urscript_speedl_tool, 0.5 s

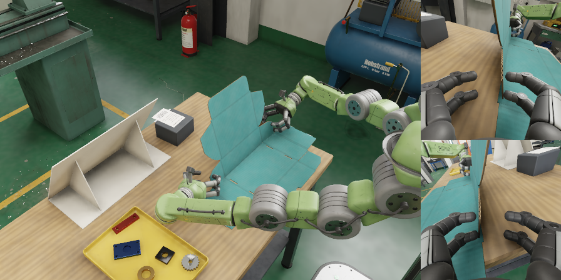R 239 983 1170, -71 37 -59, -58 16 80, 44, tips 19 -30 130, 18 30 131, -18 30 130, -18 -30 131. L -6 981 875, 46 36 81, 89 -16 -43, 44, tips 19 30 131, 18 -30 130, -18 -30 131, -18 31 131. Base. Camera 1018, 0 67 74, 100 0 0

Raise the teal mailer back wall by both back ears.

speedl(in_tool([0.002, -0.001, -0.001, 0.01, 0.00, -0.01]), a=5) # right
rq_move(166) # right
set_thumb([0.000, 0.000, 0.000]) # right
set_index([0.000, 0.000, 0.000]) # right
set_middle([0.000, 0.000, 0.000]) # right
set_ring([0.000, 0.000, 0.000]) # right
speedl(in_tool([0.001, 0.002, -0.001, 0.00, 0.00, 0.00]), a=5) # left
rq_move(166) # left
set_thumb([0.000, 0.000, 0.000]) # left
set_index([0.000, 0.000, 0.000]) # left
set_middle([0.000, 0.000, 0.000]) # left
set_ring([0.000, 0.000, 0.000]) # left
set_base([0.000, 0.000, 0.000])
